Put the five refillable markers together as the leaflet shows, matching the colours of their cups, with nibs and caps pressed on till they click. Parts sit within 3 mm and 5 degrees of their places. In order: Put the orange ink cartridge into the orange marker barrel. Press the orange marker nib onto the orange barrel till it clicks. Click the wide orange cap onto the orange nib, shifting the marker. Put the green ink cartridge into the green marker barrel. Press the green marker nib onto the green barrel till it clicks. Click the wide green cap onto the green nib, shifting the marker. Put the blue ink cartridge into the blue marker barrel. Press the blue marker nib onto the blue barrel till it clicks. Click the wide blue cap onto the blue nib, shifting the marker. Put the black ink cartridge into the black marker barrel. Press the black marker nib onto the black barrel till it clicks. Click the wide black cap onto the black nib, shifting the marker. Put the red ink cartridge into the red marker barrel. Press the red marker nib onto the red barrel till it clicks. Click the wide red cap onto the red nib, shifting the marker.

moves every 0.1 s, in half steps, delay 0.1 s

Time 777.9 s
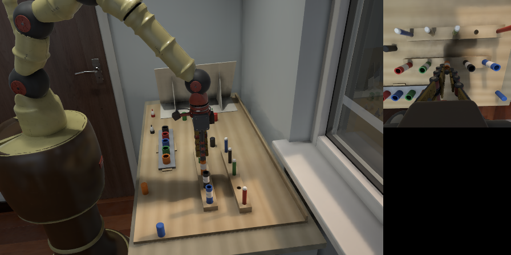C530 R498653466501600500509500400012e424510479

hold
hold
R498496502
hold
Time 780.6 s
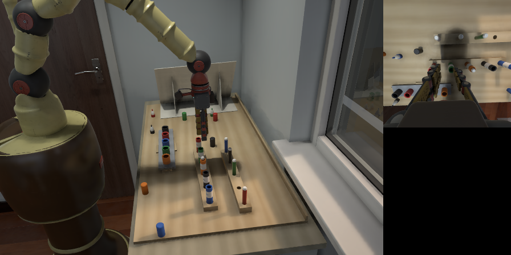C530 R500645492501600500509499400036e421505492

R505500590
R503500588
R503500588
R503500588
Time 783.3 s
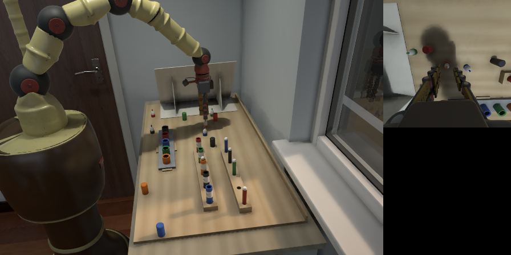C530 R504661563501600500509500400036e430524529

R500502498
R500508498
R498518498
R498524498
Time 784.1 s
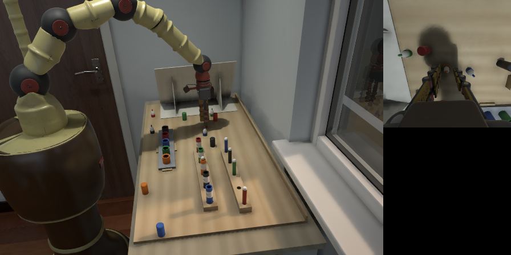C530 R504670563501600500509500400036e433529530

R496520496
R498512498
R498504498
hold
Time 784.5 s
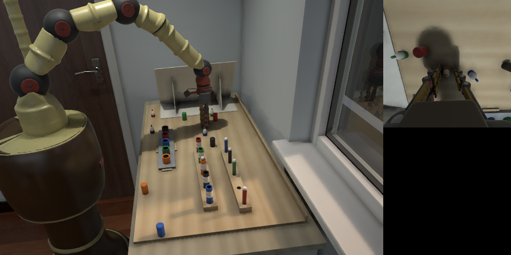C530 R504675563501600500509500400036e435532530

hold
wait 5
R498496500500500500477
hold
R498496500
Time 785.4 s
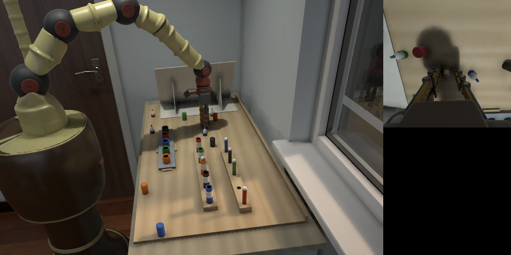C530 R504675563501600500509500400036e435533531

hold
hold
hold
hold
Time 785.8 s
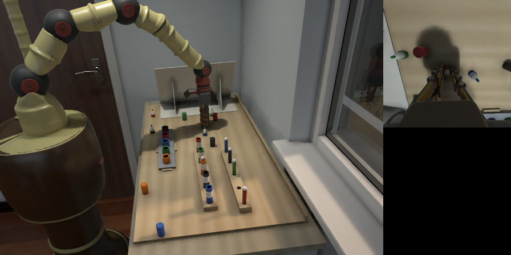C530 R504675563501600500509500400020e435533531

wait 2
R498488498500500500490
R498478498
R498462498
R498450498
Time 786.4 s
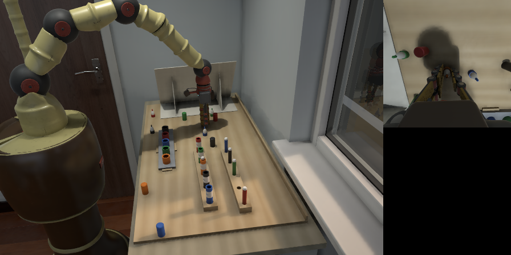C530 R504673563501600500509500400020e434532530

R498434494
R497424486
R499422464
R498430442
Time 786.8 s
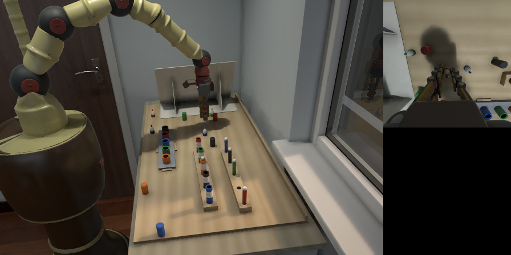C530 R504661562501600500509500400020e430524528

R499442428
R499448424
R497456420
R497462416500500500500
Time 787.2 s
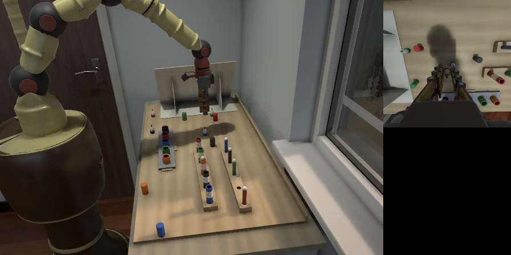C530 R504649549501600501509500400020e426514520

R493474412
R491484408
R490494406
R492498406
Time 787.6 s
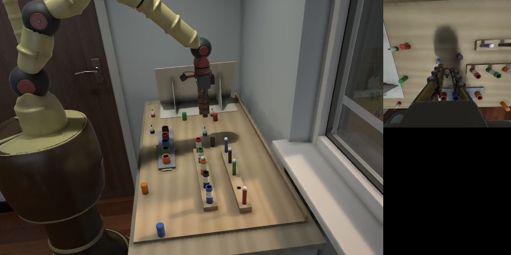C530 R503644531501600501509501400020e423508510

R491498408
R491496408
R491496408
R492496406
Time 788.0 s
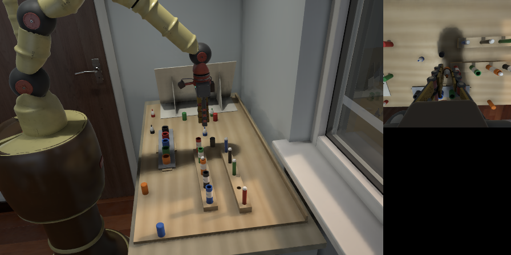C530 R502644512501600501509501400020e422506501

R490498406
R489498408
R489498408
R491498410
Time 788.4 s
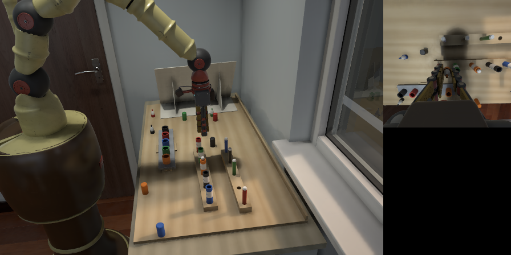C530 R500644492501600501509501400020e421505491

R491500414
R493506422
R492516438
R496522456
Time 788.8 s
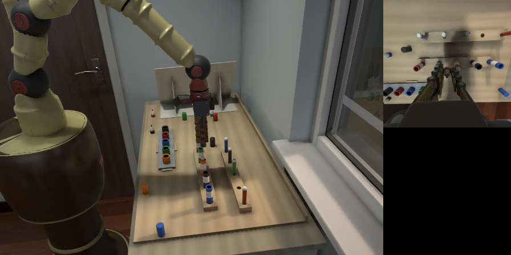C530 R499645474501600501509501400020e421505483

R497520472
R497514484
hold
R496500498
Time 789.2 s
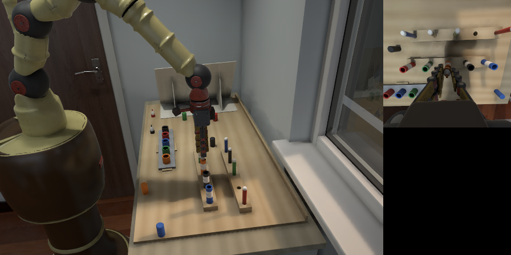C530 R499649467501600501509501400020e423508479

R498496500
hold
hold
hold
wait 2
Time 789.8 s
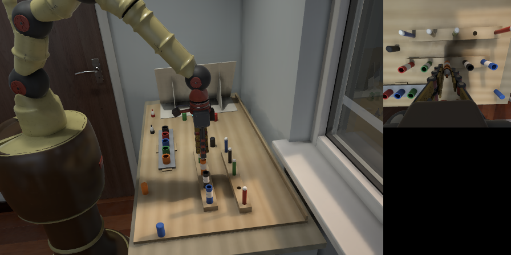C530 R498650467501600501509501400020e423508479

hold
R498496504
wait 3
R496500500
R494502500
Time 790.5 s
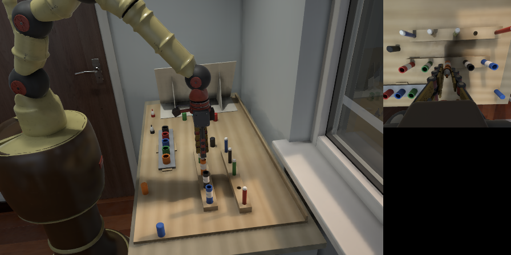C530 R498650467501600501509500400020e423508479

R494504500
R496504500
R498506500
R500508500
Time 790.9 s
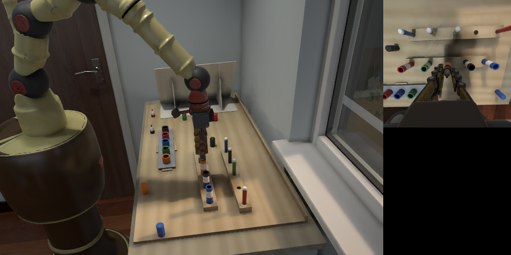C530 R498651467501600501509501400020e423509479

hold
hold
R496496500
hold
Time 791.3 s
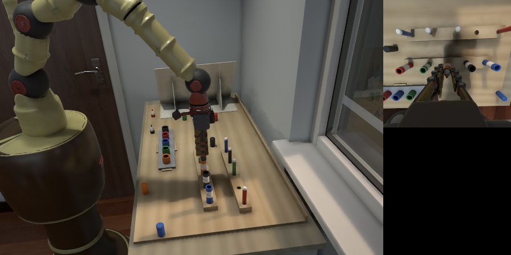C530 R498652467501600501509500400020e424509479

hold
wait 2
R498498500
R498498498
R498500498
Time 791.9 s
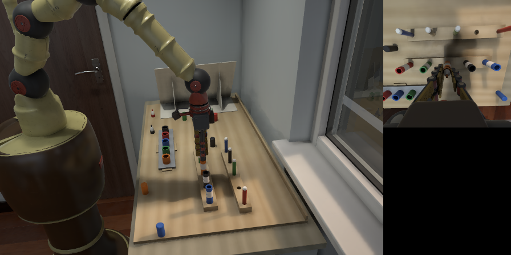C530 R498653467501600501509500400020e424510479

R498502500
R496504500
R496502500
R496502500
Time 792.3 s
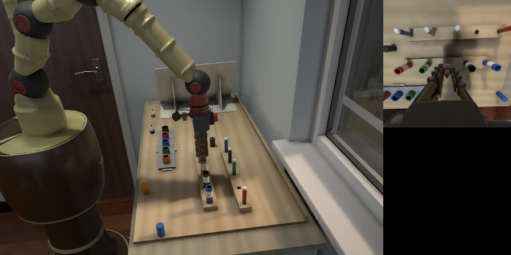C530 R498653466501600501509500400020e424510479

R498504502
hold
hold
hold
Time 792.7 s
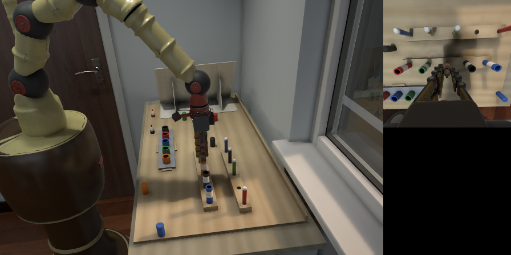C530 R498654467501600500509500400020e425510479

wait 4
R496504500
R496506500
R496508502
R496510502
hold
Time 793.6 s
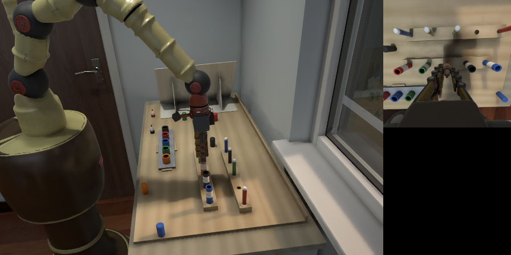C530 R498654467501600500509500400020e425511479

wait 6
R496506500
R496500500
R496496500
R496492500
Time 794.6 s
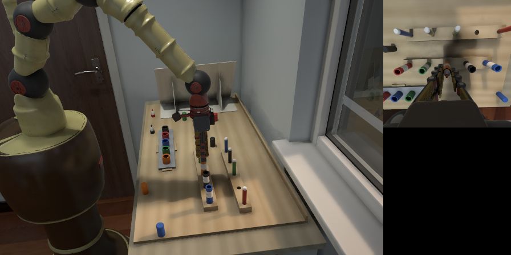C530 R498654467501600501509500400020e425511479

R496488500
R496486500
hold
hold
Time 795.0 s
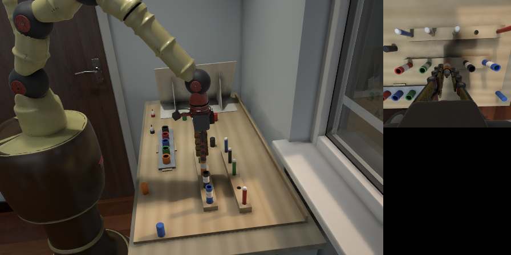C530 R498652466501600501509500400020e424510479

hold
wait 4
R498500502
R498502502
R498504502
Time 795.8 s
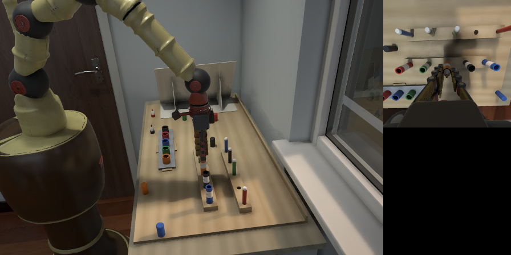C530 R498652467501600501509501400020e424510479

R498504500
hold
R496498500500500500518
hold
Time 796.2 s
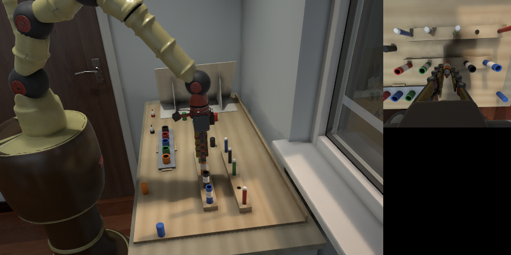C530 R498654467501600501509501400020e424510479

hold
hold
hold
hold
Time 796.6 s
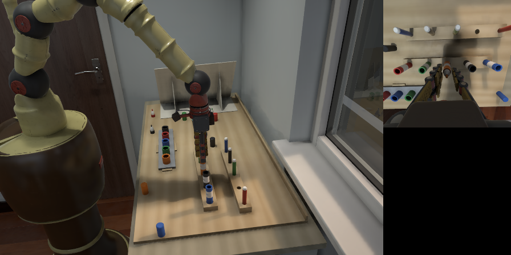C530 R498654467501600501509501400031e424510479

hold
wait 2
R498494502
R498488502
R498478500
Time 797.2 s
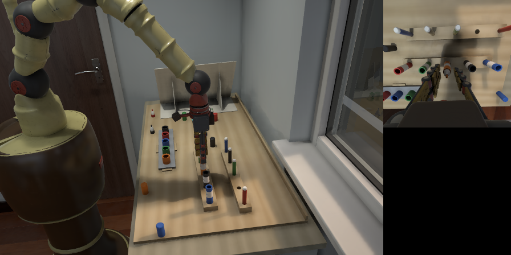C530 R498653467501600501509501400038e424510479

R498464500
R496452500
R490438498
R478434493
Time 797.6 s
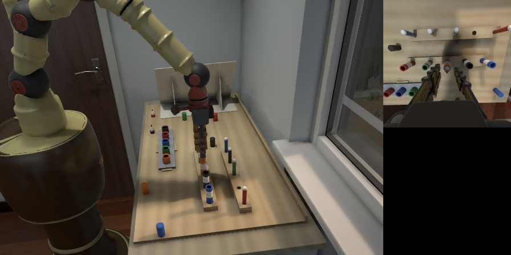C530 R498646467501600501509500400038e421507479

R453456484
R427488479
R415510475
R415512475
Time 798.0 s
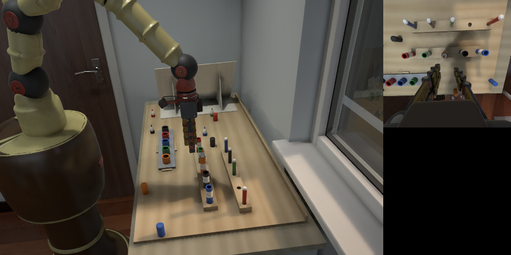C530 R487640463501600501509501400038e412499479

R415514475
R415514475
R413514475
R413514475
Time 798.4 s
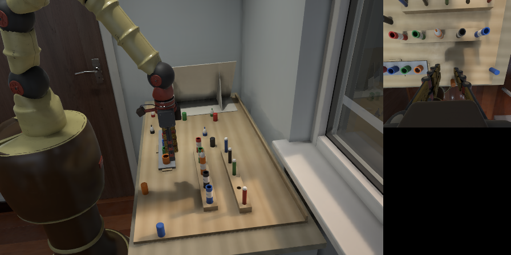C530 R469643458501600501509501400038e404495476

R417522475
R425532477
R439546482
R452556486
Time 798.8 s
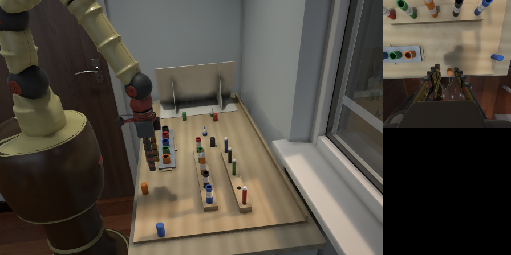C530 R453649452502600501509501400038e397494474

R460554491
R470544491
R478528495
R482518497
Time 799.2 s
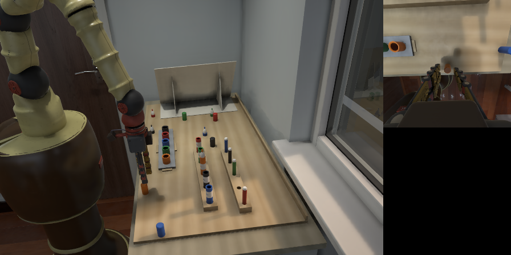C530 R446660450501600501509501400038e400498470

hold
hold
hold
hold
hold
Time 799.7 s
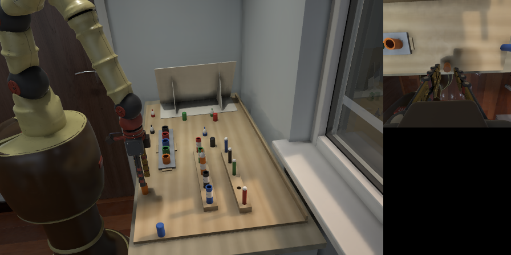C530 R444662450501600501509501400038e401500469

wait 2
R498504500
R498510500
R498520502
R498526500
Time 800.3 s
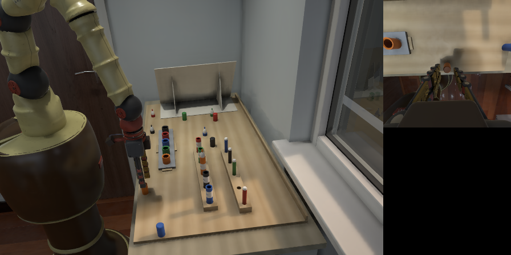C530 R444664450501600501509501400038e402501468

R496532502498498500500
R496532502
R496524502
R498514502
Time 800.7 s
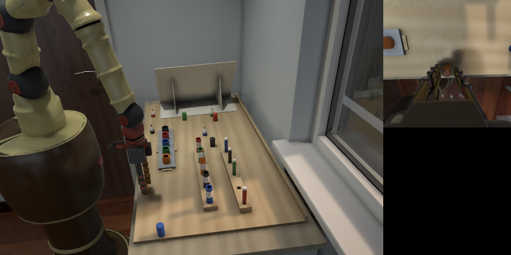C530 R444671450500600500510500400038e406505467

hold
hold
R498496500
hold
hold
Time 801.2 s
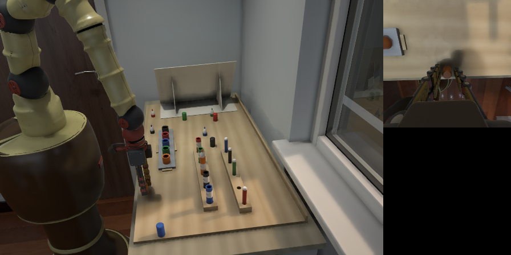C530 R444672450501600500510500400038e407507466

hold
hold
R498496502500500500476
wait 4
R498498500
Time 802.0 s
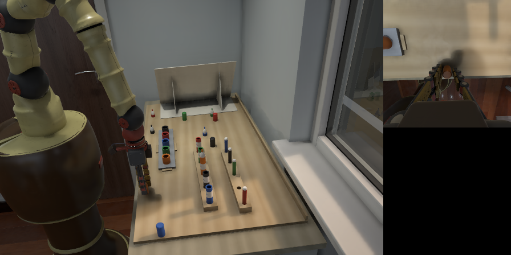C530 R444672450501600500510500400026e407506466

hold
hold
hold
R498498502500500500490
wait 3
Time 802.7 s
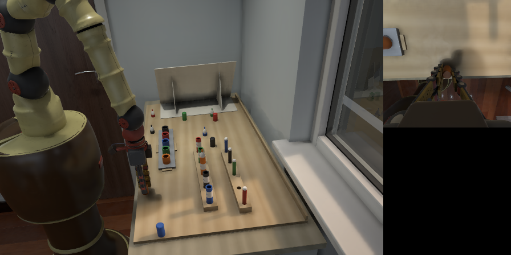C530 R444672450501600500510500400022e407507466

hold
hold
hold
R498490502
R498480502
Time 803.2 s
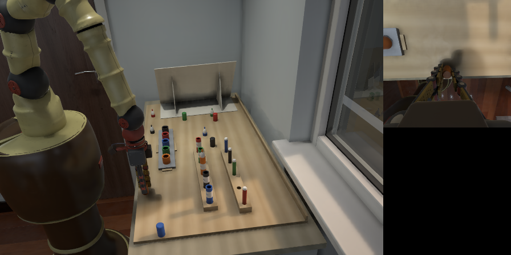C530 R444672450500600500510500400021e407507466

R500464500
R500452500
R510440504
R524434509
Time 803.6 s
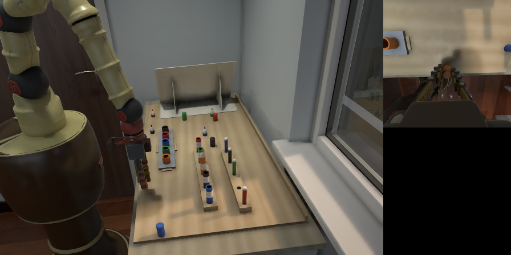C530 R444665450501600500510500400021e403502468

R546434514
R559440518
R567444521
R567446523
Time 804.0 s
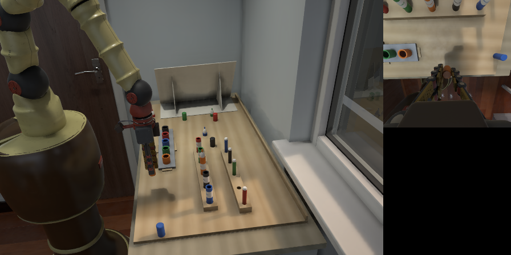C530 R454652453500600500510500400021e400496472

R565446522
R565444520
R567448523
R569454523
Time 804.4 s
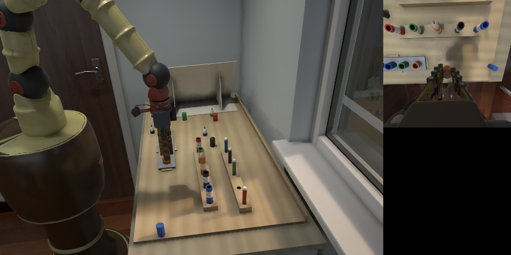C530 R469641457500600500510500400021e401494476

R573468525
R577480525
R575490527
R571496525
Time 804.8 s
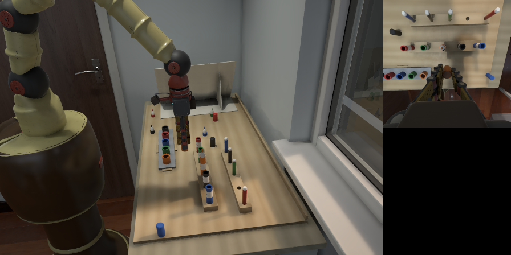C530 R485635462500600500510500400021e408496479

R559502520
R543506516
R526510511
R514510505
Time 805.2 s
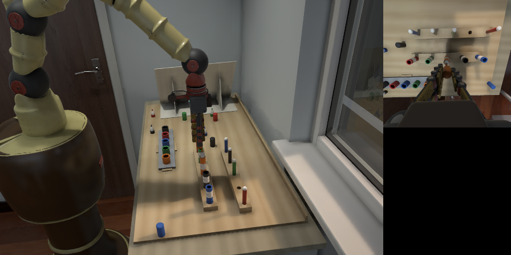C530 R497637466500600500510500400021e416501480

R504508500
R500500500
hold
hold
hold
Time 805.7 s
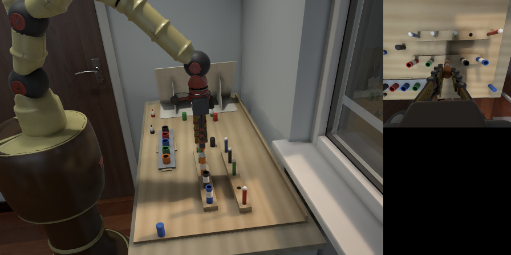C530 R498638467501600500510500400021e418503480

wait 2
R498500500
R498502500
R496508500
R496512500
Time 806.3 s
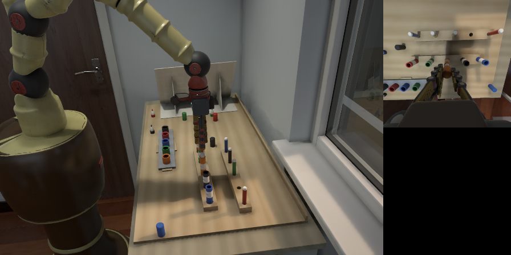C530 R498639467500600500510500400021e418503480

R496516502
R498516502
R498516500
R498514500
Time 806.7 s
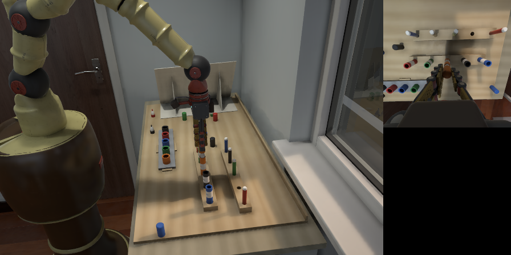C530 R498643467500600500510500400021e420505480

R498510500
R498504500
R498500500
hold
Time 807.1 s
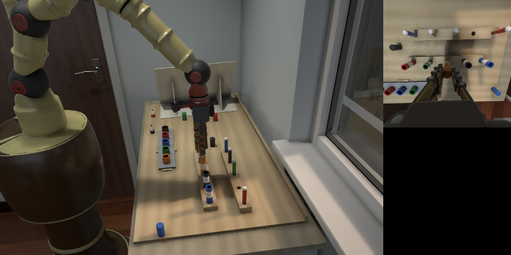C530 R498646467500600500510500400021e421506479

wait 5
R498500502
R498504502
R498506502
R498504500
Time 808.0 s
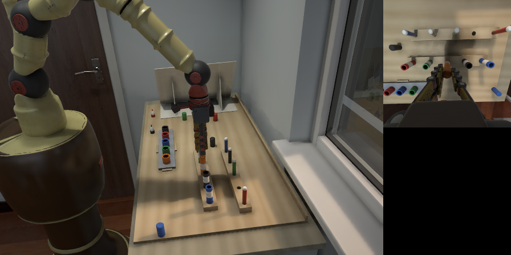C530 R498646467500600500510500400021e421507479

R498502500
R496504500
R496506500
R498508500
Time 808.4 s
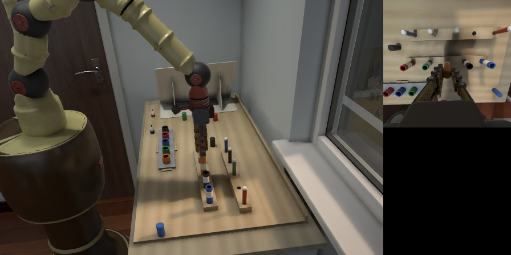C530 R498647467501600500510500400021e422507479

R498510502
R496512502
hold
hold
